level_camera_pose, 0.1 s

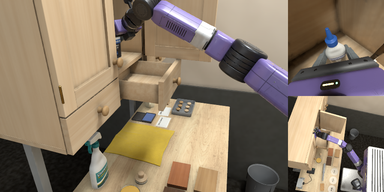R -139 198 929, -56 56 60, 73 0 68, 64. Camera 1722, -1 44 90, 100 2 0
R465550482444556560573500568064

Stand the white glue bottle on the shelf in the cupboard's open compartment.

R465550482444556560573500568096
